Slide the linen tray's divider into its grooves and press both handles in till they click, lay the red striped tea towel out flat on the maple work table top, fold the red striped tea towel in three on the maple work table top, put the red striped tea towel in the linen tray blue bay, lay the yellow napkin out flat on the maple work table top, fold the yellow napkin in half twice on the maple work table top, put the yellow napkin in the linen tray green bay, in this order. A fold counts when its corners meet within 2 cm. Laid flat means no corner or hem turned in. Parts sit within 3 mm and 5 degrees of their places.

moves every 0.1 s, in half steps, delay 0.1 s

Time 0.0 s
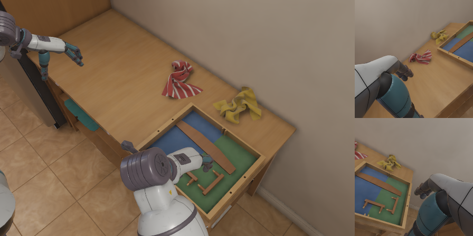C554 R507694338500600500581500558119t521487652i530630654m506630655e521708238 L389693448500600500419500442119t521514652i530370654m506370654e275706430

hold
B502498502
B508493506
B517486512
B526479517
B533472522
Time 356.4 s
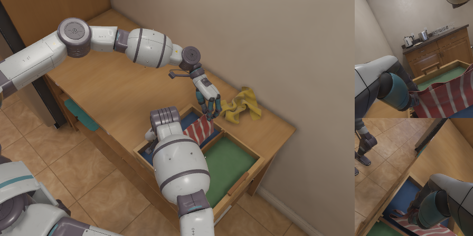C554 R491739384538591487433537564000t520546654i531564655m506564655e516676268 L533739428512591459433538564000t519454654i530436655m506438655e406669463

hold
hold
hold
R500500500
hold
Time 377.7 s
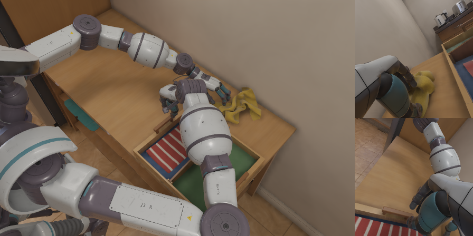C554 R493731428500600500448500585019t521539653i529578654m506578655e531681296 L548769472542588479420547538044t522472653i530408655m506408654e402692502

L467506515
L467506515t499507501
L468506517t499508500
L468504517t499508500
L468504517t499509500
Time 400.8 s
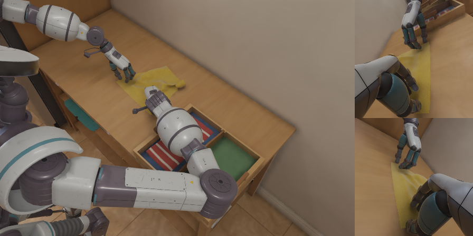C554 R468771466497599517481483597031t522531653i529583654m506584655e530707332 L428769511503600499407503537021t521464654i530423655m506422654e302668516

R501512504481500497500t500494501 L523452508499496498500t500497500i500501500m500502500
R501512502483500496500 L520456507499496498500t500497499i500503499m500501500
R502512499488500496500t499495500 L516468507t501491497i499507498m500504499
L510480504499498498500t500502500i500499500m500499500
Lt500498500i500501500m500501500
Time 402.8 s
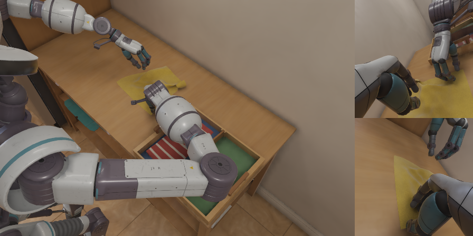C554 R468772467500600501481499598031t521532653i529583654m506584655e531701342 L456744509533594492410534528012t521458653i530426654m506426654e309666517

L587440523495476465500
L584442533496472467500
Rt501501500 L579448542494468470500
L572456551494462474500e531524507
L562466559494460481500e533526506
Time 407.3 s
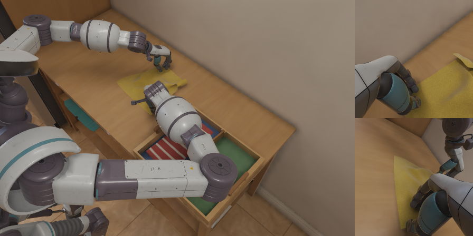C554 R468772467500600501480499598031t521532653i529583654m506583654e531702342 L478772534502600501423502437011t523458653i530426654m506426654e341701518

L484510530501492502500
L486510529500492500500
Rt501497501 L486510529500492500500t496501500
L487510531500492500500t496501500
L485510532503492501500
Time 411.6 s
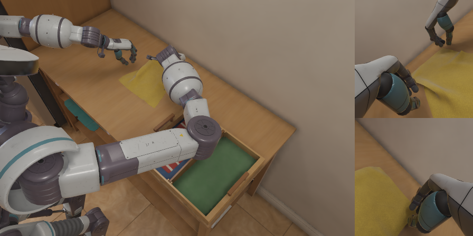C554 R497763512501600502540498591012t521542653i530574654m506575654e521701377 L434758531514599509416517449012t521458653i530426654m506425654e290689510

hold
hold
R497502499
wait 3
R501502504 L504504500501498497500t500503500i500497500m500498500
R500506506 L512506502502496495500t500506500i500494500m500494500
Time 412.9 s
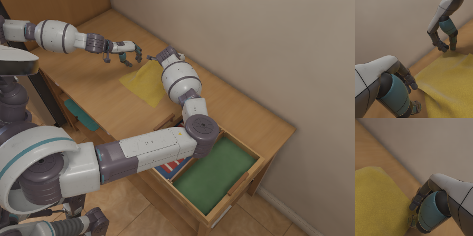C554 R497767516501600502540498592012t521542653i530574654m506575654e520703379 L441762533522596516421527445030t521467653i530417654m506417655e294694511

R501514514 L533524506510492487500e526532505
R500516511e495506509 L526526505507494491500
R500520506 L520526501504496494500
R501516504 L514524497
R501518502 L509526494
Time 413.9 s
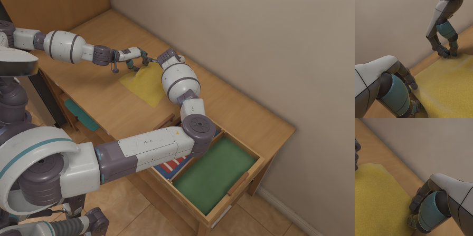C554 R497772518501600502540497591012t522542653i530574654m506575654e517706382 L448770533529593522427537442028t522465653i530417654m506417655e301704511

R510508494 L489506511t499503501
R512510493500502500500 L487506512
R513510495 L487506510t497505501
R513510495t498498501 L487506510
R514510492500502500500t498497501 L487506510t497506501
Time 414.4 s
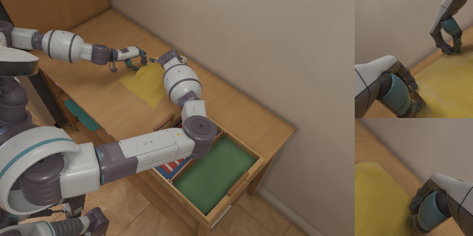C554 R500772517501600502542497591011t523543653i530574654m506575654e518706381 L446770535530593522427537442027t523465653i530417654m506417655e299703511

R512510493 L488506509t497506501
R512510493t497496501 L488506509t496507501
R510510494 L488506509
R510510494499502498500t497496501 L487506510t496507501
R509510494t497496501 L490508508t496507501
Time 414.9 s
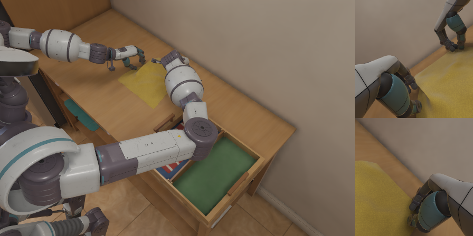C554 R502772516501600503543497590011t522543653i530574654m506575654e519706379 L444770537530593522427537442028t522466653i530417654m506417655e296702510

R507510497t497496501 L491508506
R506510498t497496501 L495508504
Re502496499 Lt497507501
Lt497508501
Rt498496500
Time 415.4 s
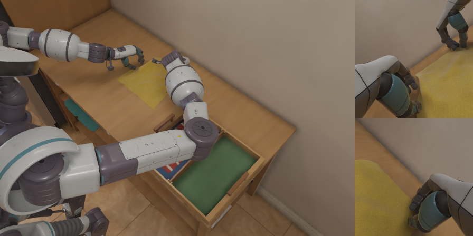C554 R503772515501600502543497590012t521542654i530574654m506575654e519705379 L442770537530593522427537442029t521466653i530417654m506417655e295702510

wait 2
Lt497508501
hold
R505508496t499497501 L500508500
R508508493 L503508497
R510508487 L507508491t497508501
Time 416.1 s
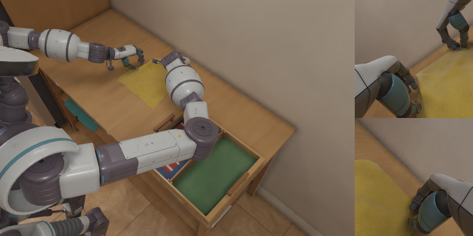C554 R503772515501600502543497590013t521541653i530574654m506575654e520705378 L443770537530593523427537442029t520467653i530417654m506417655e295702510

R513508484 L509508486
R514508481t499497501 L512508482t500508501
R516508481 L514508481t503508501
R514508481 L514508481t504508501
R516508481 L514510481t506507501
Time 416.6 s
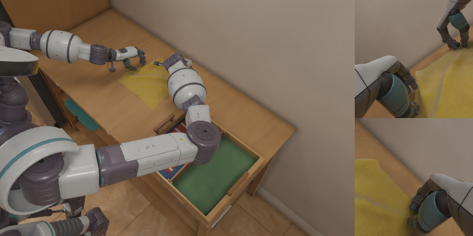C554 R506772511501600502543497590013t521541653i530574654m506575654e521705375 L445770534529593523427537442031t516469653i530417654m506417655e297703510

R516508481 L514510481t506506501e514506503
R517508483 L513510480t507505502
R517510483t500498500 L513510480t507505502
R516510481 L513510480t506504502
R516510481 L514510481
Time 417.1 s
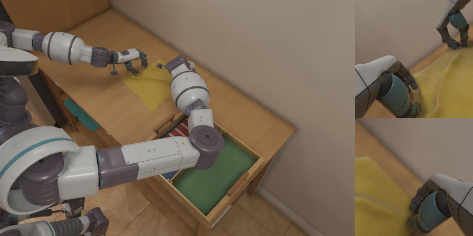C554 R509772507501600502543497590013t522542653i530574654m506575654e523705370 L448770530529593523427537442031t520468653i530417654m506417655e299704511

R516508481t499498501e510494481 L517510483t505505501
R516508481 L517510483
R518508480t498497501 L515510483t504504500
R516508481 L514510481
R515508483 L513510484
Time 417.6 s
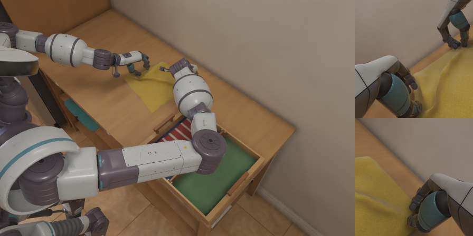C554 R513772502501600503543497590012t522542653i530574654m506575654e525704365 L451770526529593523427537442031t523468653i530417654m506417655e303706511

R510508487 L510510487
R508508493 L508508493t502504501
hold
Lt501504501
hold
Rt498497500
Lt500503501m500501500
L500506500t499497500i500504500m500505500
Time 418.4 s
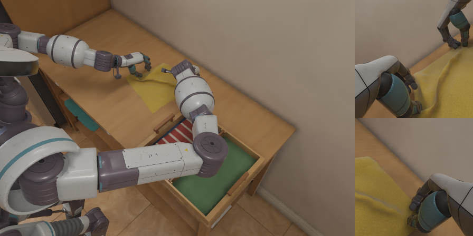C554 R515772500501600502543497590013t521541653i530574654m506575654e526704363 L453770524529593523427537442030t522468653i530417654m506417655e305708512

Rt498497501 L500504500t499496500i500507500
L501498504t499495500i500504500m500505500e501490504
L503490507499498503500t499496500i500504500m500505500
L509484516496496506500t500496500i500504500
L518488523491492510500t500495500
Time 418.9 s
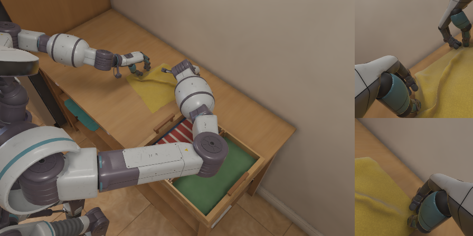C554 R515772500501600502543497590013t521541654i530574654m506575654e526704363 L453768525527594522427535441017t521462653i530423654m506425655e306705513

Rt499498500 L529494534484486515500t500495499i500502499m500502499
L535498540482484520500t499500500i501500500m500501500
L538500541480482521500t500499500i500500501m500499500
Rt499499500 L537502539480482521500i500500501m500499501
L533508534483484517500t500499500m500499500e570490513
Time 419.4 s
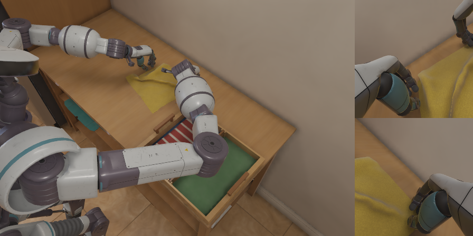C554 R515772500501600502543497590013t521541653i530574654m506575654e526704363 L460768533512599511432517429013t521459653i530425655m506426654e318704516

L530510527486488514500
L524516516491492510500
L521514509494494507500
Rt500499501 L516514502497496503500
L512510497499498503500
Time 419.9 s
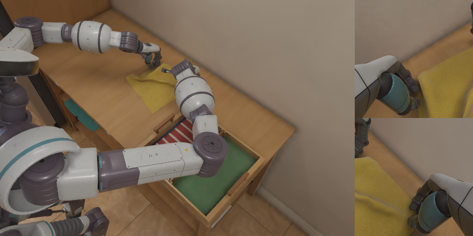C554 R515772500501600502543497590013t521541653i530574654m506575654e526704363 L466771537502600502437503422012t521458653i530426655m506425654e332703518

Rt500500501 L505510496
L503508497
L502508499
L503508501
Rt500499500 L502508506500498500500
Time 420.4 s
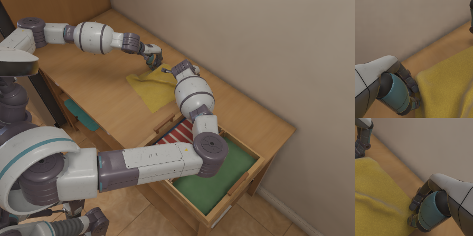C554 R515772500501600502543497590012t521542654i530574654m506575654e526704363 L467772536501600502437502422012t521458653i530426655m506425654e334704518

L502508510
L501508514500498500500t501500500
L501508519500496500500t501499500
L500508522t500498500
Rt500499499 L500508522502496499500
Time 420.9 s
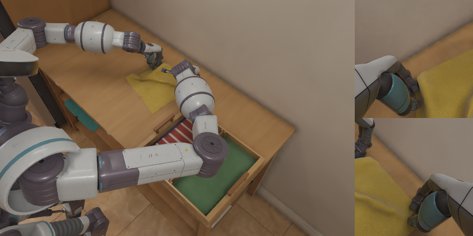C554 R515772500501600502543497590012t521542654i530574654m506575654e526704362 L467772539501600501439502421014t522460654i530426655m506425654e335704518

L503508523
R500508500 L506508521500498500500t499497500
L511510522500498500500
L513510523t499497499e515496500
Rt500497501 L515510522t499497499
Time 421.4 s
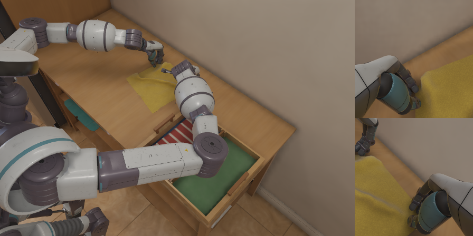C554 R515772500501600502543497590012t521542652i530574654m506575654e526704362 L469772544501600501441501420014t522460654i530426655m506425654e337704518

Rt500502500i500498500m500499500 L513510523502498499500
Rt501507498i500495498m500497499 L513510521t499497499
Rt501510498i500493498m500496499 L511510522
Rt500498501i500502500m500501500 L510510520
L509510516
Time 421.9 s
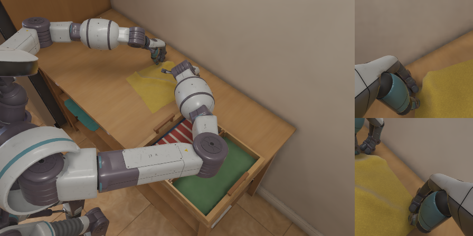C554 R515773500501600502543497590001t522548651i530569653m506572654e526704362 L472772548501600501441502419012t521458653i530426655m506425654e340704518

Rt499491503i500505502
Rt499492503
Rt499492502 Lt501498499
Rt499493502
Rt499493501 Lt501499500
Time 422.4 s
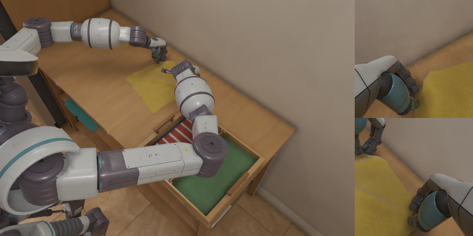C554 R515772500501600503543497590011t521543653i530574655m506575654e526704362 L473772549502600501441502419010t521457652i530427655m506425654e341704518

L501508502
R500504500 L503504501i500499500
R500500500t500494501 L502500499
R500492500 L504492499t500501500i500499500
R503482497500504500500 L506482493500502500500
R506472493500510500500t500501500 L510470483500508500500
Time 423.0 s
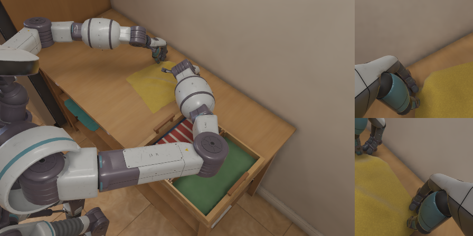C554 R515771500501600502543497590017t521537654i530574655m506575654e526704362 L473771549502600501441502419011t521457653i530426655m506425654e341704518

R510468487500516500500t500504499 L514466471500512500500t500501500
R516466481500524500500t500505499 L521462461500518500500e507480506
R519464477500528500500e509482490 L525462455500520500500
R521462477500530500500 L526460453500522500500
R516462481500528500500 L523464456500518500500
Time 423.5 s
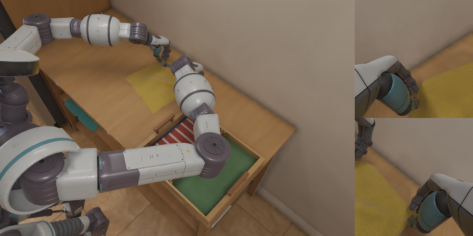C554 R519762495501600503561497579013t521541653i530574655m506575654e528700360 L478762539502600502430502429012t521458653i530425655m506425654e343700519

R511472485498520501500 L517474467500514500500
R507484491498512501500 L510486481498508501500
L503496492498504501500
hold
hold
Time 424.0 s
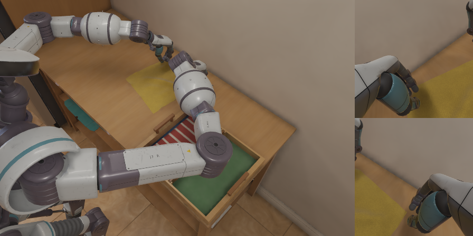C554 R520758493501600502569498572013t521541653i530574655m506575654e528699359 L481757535502600501425502434012t521458653i530425655m506425654e344698519

L500502500
R500500500
hold
hold
R503500501
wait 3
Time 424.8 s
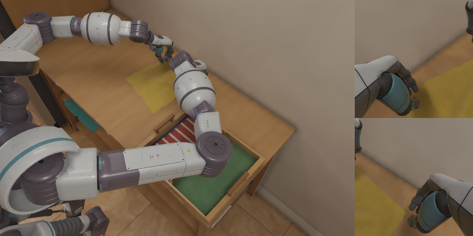C554 R521758493501600502569498572013t521541653i530574655m506575654e528699360 L481758535502600501425502434012t521458653i530425655m506425654e344698519

B498501500
B492505500
B483512500
B472520500
B463527501
B455532501
